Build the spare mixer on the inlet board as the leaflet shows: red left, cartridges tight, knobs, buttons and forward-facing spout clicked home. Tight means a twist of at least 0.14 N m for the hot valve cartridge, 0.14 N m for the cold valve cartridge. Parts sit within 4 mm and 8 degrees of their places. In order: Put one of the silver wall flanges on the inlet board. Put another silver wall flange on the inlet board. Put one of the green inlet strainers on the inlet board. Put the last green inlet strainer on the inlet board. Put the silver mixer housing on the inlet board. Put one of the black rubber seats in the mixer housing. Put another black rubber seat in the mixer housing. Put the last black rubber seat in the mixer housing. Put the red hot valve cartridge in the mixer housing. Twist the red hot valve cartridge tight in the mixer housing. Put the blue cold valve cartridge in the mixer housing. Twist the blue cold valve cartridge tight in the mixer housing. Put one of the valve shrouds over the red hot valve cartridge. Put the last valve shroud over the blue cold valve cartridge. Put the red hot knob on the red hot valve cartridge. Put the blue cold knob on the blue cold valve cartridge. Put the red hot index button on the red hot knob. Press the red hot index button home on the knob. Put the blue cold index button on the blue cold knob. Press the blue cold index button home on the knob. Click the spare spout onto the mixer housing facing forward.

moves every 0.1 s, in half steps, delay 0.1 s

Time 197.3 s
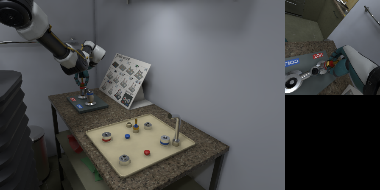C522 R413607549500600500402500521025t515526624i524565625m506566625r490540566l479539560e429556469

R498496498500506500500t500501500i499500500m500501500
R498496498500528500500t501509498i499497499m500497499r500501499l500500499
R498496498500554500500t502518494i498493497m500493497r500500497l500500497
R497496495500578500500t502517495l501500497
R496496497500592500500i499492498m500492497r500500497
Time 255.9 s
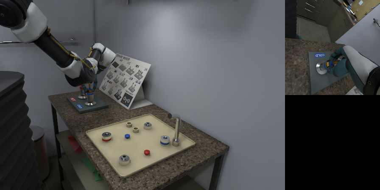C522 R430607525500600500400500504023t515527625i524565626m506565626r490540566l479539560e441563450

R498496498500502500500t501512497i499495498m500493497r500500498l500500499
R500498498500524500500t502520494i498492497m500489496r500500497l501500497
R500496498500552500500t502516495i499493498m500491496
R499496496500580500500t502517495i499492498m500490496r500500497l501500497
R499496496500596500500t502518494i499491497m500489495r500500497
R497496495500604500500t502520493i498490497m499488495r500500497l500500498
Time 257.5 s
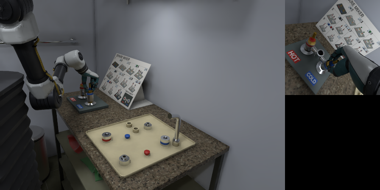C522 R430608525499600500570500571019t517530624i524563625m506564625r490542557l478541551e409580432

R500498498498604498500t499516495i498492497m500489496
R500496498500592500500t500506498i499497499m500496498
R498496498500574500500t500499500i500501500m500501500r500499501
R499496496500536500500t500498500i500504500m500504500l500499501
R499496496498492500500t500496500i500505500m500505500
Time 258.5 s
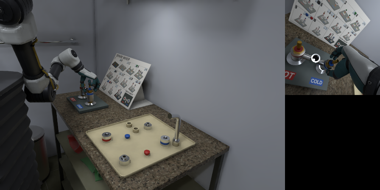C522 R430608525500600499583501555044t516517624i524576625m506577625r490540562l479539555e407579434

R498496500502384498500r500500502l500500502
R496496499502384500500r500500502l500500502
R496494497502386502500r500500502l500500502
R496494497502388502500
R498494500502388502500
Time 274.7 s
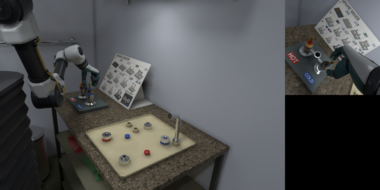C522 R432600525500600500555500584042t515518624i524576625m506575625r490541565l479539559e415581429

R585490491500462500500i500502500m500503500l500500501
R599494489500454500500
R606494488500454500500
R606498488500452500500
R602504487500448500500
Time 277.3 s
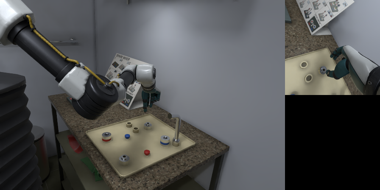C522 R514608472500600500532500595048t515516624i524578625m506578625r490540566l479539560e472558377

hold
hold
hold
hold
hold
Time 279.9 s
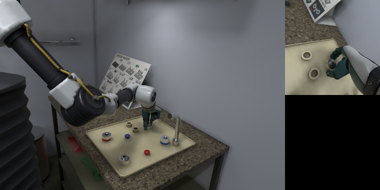C522 R515630470500600500532500595048t515516624i524578625m506578625r490540566l479539560e462568382

Rt500506500i500495500m500495500
hold
Ri500495500m500495500
Rt500504500i500495500m500495500
Rt500504500i500495500m500495500
Rt500504500i500495500m500499500
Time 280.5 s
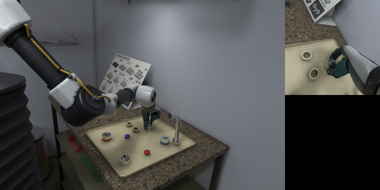C522 R515630470500600500532500595036t515521625i524572625m506572626r490540566l479539560e462568382

Rt500501500i500499500m500499500
Rt501505499i500498500m500497499r500500499l500500499
Rt501510498i499496499m500494498r500500497l500500497
Rt501513497i499494498m500493497
Rm500494498r500500497l501500497
Rm500493498r500500497
R498488500l501501498
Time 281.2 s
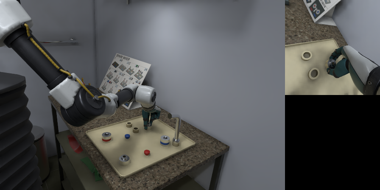C522 R515630470500600500532500595032t515523624i524569625m506571625r491540563l479539557e462568382

R496476501r500500497l500500498
R488460510
R480446521r500500497l500500498
R470428531
R465414538
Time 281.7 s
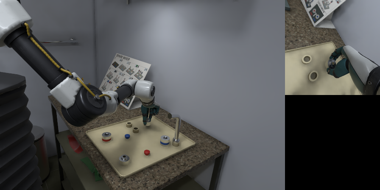C522 R512622473500600500532500595032t515523624i524569625m506570625r491540559l479540553e464567382

R460404544r499501499l500501499
R455402547
R450408554
R445416559r500501499l500501499
R437430568
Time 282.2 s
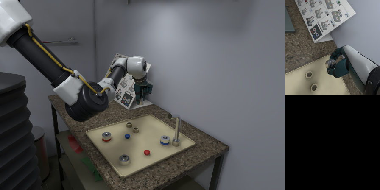C522 R503600484500600500532500595032t515523624i524569625m506570625r490541557l479541552e463567389

R430444577
R425466582500500500500t500512497r500502499
R422482584
R430492575
R442496563
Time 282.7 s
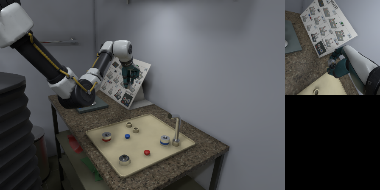C522 R485589504500600500532500595032t515523624i524569625m506571625r490543556l478542551e446571414

R457498545
R468496531
R481496515
hold
hold
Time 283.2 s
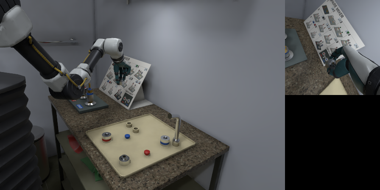C522 R475589515500600500532500595032t515523624i524569625m506571625r490543556l478542551e435569426

hold
hold
hold
B500500508
B500500523
B500500539
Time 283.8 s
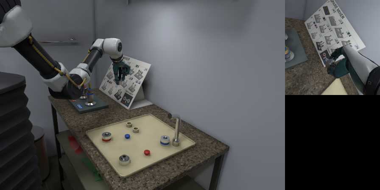C522 R471589518500600500529500596032t515523624i524569625m506571625r490543556l478542551e434570428

B500500552
B500500564
B500500570
B500500573
B500500571
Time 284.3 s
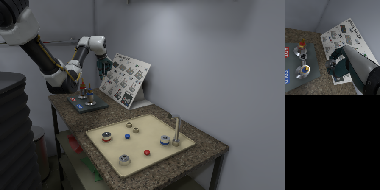C522 R444589537500600500510500600032t515523624i524569625m506571625r490543556l478542551e427570439

B500500565
B500500555
B500500541
B500500526
hold
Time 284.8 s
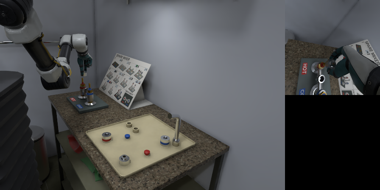C522 R413589550500600500489500599032t515523624i524569625m506571625r490543556l478542551e414570452

hold
hold
hold
hold
hold
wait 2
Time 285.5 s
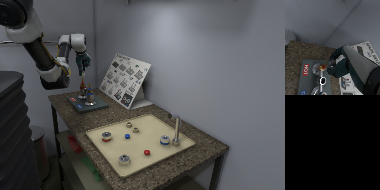C522 R412589550500600500489500599032t515523624i524569625m506571625r490543556l478542551e414570452

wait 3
R498500498
R498504498500500498500
R498508498501500496500
R498508498
R498508498500500498500
R498506500
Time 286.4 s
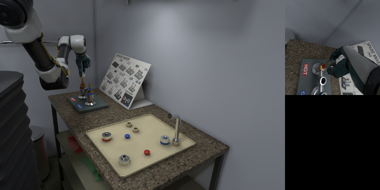C522 R412591550502600500489500599032t515523624i524569625m506571625r490543556l478542551e413570451

R498506500
R498508498
R499508496
R498508498
R498508498
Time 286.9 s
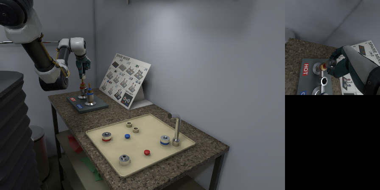C522 R412594550502600500489500599032t515523624i524569625m506571625r490543556l478542551e413571451

R498508498
R498508498
R498508498
R498508498
R498508498
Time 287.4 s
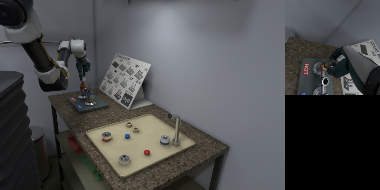C522 R412597550502600500489500599032t515523624i524569625m506571625r490543556l478542551e413571450

R498508498
R499508496
R498508498
R498508498
R498506498
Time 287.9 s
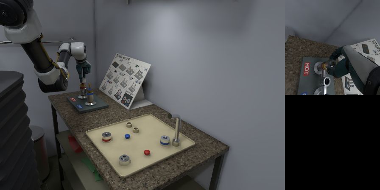C522 R412600550502600500489500599032t515523624i524569625m506571625r490543556l478542551e413572449

R498506498
R498508498
R498508498
R498508498
R498508498
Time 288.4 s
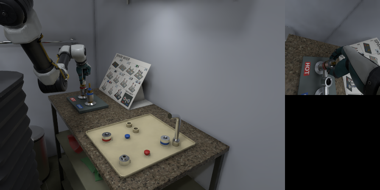C522 R412603550502600500489500599032t515523624i524569625m506571625r490543556l478542551e413572448

R498508498
R498508498
R498506498
R498504498
R498502498
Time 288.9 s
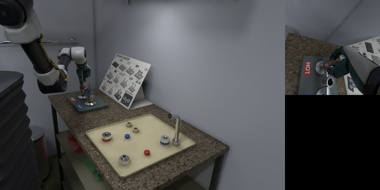C522 R412606550502600500489500599032t515523624i524569625m506571625r490543556l478542551e413573448

hold
hold
R498496498
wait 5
Rt500508499i500497500m500496499
Rt500501500i500499500m500499500
Rt500498500i500502500m500502500
Rt500496500i500504500m500504500
Rt500493500i500508500m500507500r500499501l500499501
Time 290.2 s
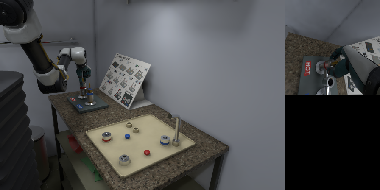C522 R412606550502600500489500599035t515521624i524570625m506572625r490543556l478542551e413573448

Rr500499502l500500503
Rt500497500r500498506l500499503
Ri500502500r500499504l501498506
Rr500497504
R498492498r500498503l500500503
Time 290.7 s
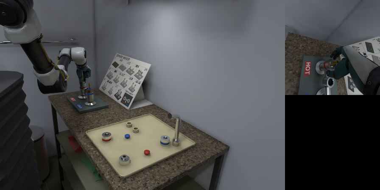C522 R412606550502600500489500599048t515515624i524578625m506579625r490541561l479539556e413573448

R498486498r500499503l500500502
R498478498
R498468498500498500500
R498450498500492500500r500501501
R503434484500486500500
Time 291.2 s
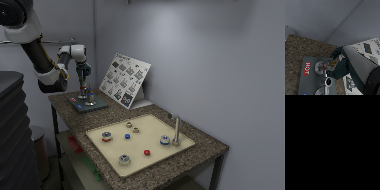C522 R412602550502600500488500599048t515515624i524578625m506579625r490539565l479539559e413572448

R515434452500478500500r500501501
R529448418500468500500
R539468393498458500500
R543484384498452502500
R541496383498454502500
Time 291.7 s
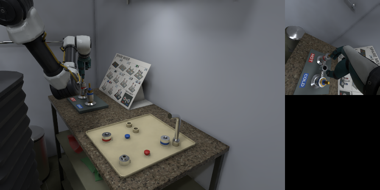C522 R419589533503600501462500593048t515515624i524578625m506579625r490540566l479539559e429574441

R538502389498456502500
R530510402498458502500
R526518411497460504500
R522534423497462504500
R520566434497466504500
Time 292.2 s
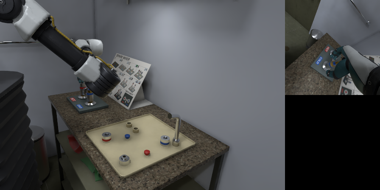C522 R428592507502600501430500572048t515515624i524578625m506579625r490540566l479539559e469559418

R514592454498470502500
R508598477498476502500
R501582494498482502500
R498562500500486500500
R496540501500490500500
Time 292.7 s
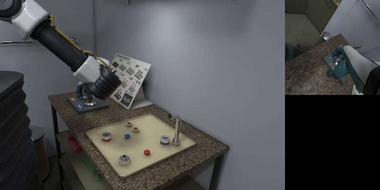C522 R431614499500600500416500554048t515515624i524578625m506579625r490540566l479539559e471559411

R498518500
R498502500
hold
hold
B500500499
B500500493
